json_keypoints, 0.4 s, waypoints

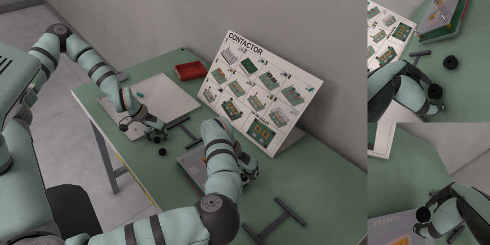R 624 -148 919, 0 1 -100, 66 -75 -1, 24, tips 12 14 104, 13 64 105, 5 36 62. L 484 163 873, 0 0 -100, -87 49 0, 26, tips 13 -13 105, 12 -66 106, 5 -37 62. Base. Camera 211 -488 1647, 36 61 -70, 86 -51 0
{"right": {"points": [624.5, -148.9, 1039.2, 610.0, -131.6, 919.3, 638.8, -164.5, 919.1], "thumb": [12.3, 14.0, 104.1], "index": [13.0, 64.0, 105.1], "middle": [4.8, 36.4, 62.1]}, "left": {"points": [483.3, 162.8, 993.3, 463.6, 173.9, 873.3, 503.5, 151.4, 873.4], "thumb": [12.6, -12.7, 104.5], "index": [12.4, -65.6, 105.8], "middle": [4.8, -36.7, 61.7]}, "base": [0.0, 0.0, 0.000]}

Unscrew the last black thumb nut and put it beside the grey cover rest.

{"right": {"points": [624.5, -148.1, 1039.0, 610.9, -133.0, 919.1, 636.3, -162.7, 918.9], "thumb": [13.3, 19.0, 104.1], "index": [13.0, 60.0, 105.1], "middle": [4.7, 36.4, 62.3]}, "left": {"points": [483.2, 162.5, 993.4, 463.7, 173.6, 873.4, 503.3, 151.2, 873.5], "thumb": [12.5, -12.7, 104.5], "index": [12.4, -64.8, 105.7], "middle": [4.8, -36.4, 61.5]}, "base": [0.1, -0.1, 0.000]}
